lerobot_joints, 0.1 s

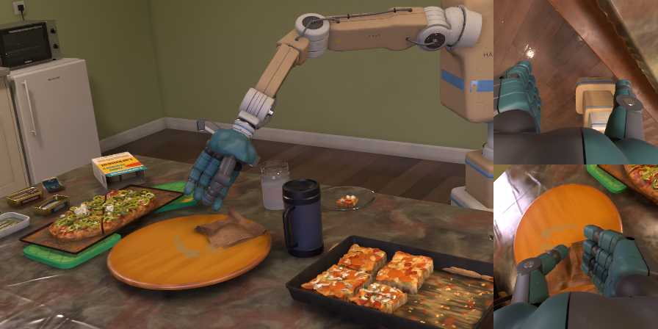R joints -30 94 65 -105 29 -16, 318 -963 125, 33 -60 -73, -94 -18 -28, 28, tips 0 -29 180, 43 25 183, 14 25 183, -14 25 183, -43 25 183. L joints 54 16 65 18 -116 100, 652 241 94, -2 0 -100, 0 -100 0, 156, tips 0 97 180, 43 -93 183, 14 -93 183, -14 -93 183, -43 -93 183. Torso joints 440. Camera 1952 -1021 728, -95 10 -31, 13 99 -9
{"right_j1.pos": -30.3, "right_j2.pos": 93.7, "right_j3.pos": 65.3, "right_j4.pos": -105.5, "right_j5.pos": 28.6, "right_j6.pos": -16.2, "right_grip.pos": 18, "right_thumb_x.pos": 0.0, "right_thumb_y.pos": -28.5, "right_thumb_z.pos": 179.6, "right_index_x.pos": 42.7, "right_index_y.pos": 25.0, "right_index_z.pos": 183.1, "right_middle_x.pos": 14.2, "right_middle_y.pos": 25.0, "right_middle_z.pos": 183.1, "right_ring_x.pos": -14.2, "right_ring_y.pos": 25.0, "right_ring_z.pos": 183.1, "right_little_x.pos": -42.7, "right_little_y.pos": 25.0, "right_little_z.pos": 183.1, "left_j1.pos": 54.2, "left_j2.pos": 16.0, "left_j3.pos": 64.6, "left_j4.pos": 18.4, "left_j5.pos": -115.8, "left_j6.pos": 99.7, "left_grip.pos": 100, "left_thumb_x.pos": 0.0, "left_thumb_y.pos": 96.6, "left_thumb_z.pos": 180.2, "left_index_x.pos": 42.7, "left_index_y.pos": -93.4, "left_index_z.pos": 183.4, "left_middle_x.pos": 14.2, "left_middle_y.pos": -93.4, "left_middle_z.pos": 183.4, "left_ring_x.pos": -14.2, "left_ring_y.pos": -93.4, "left_ring_z.pos": 183.4, "left_little_x.pos": -42.7, "left_little_y.pos": -93.4, "left_little_z.pos": 183.4, "t1.pos": 439.7}

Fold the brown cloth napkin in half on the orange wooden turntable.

{"right_j1.pos": -30.6, "right_j2.pos": 94.7, "right_j3.pos": 66.9, "right_j4.pos": -106.7, "right_j5.pos": 29.7, "right_j6.pos": -4.5, "right_grip.pos": 14, "right_thumb_x.pos": 0.0, "right_thumb_y.pos": -26.3, "right_thumb_z.pos": 179.6, "right_index_x.pos": 42.7, "right_index_y.pos": 22.1, "right_index_z.pos": 183.1, "right_middle_x.pos": 14.2, "right_middle_y.pos": 22.1, "right_middle_z.pos": 183.1, "right_ring_x.pos": -14.2, "right_ring_y.pos": 22.1, "right_ring_z.pos": 183.1, "right_little_x.pos": -42.7, "right_little_y.pos": 22.1, "right_little_z.pos": 183.1, "left_j1.pos": 54.2, "left_j2.pos": 16.0, "left_j3.pos": 64.6, "left_j4.pos": 18.4, "left_j5.pos": -115.8, "left_j6.pos": 99.7, "left_grip.pos": 100, "left_thumb_x.pos": 0.0, "left_thumb_y.pos": 96.6, "left_thumb_z.pos": 180.2, "left_index_x.pos": 42.7, "left_index_y.pos": -93.4, "left_index_z.pos": 183.4, "left_middle_x.pos": 14.2, "left_middle_y.pos": -93.4, "left_middle_z.pos": 183.4, "left_ring_x.pos": -14.2, "left_ring_y.pos": -93.4, "left_ring_z.pos": 183.4, "left_little_x.pos": -42.7, "left_little_y.pos": -93.4, "left_little_z.pos": 183.4, "t1.pos": 439.7}
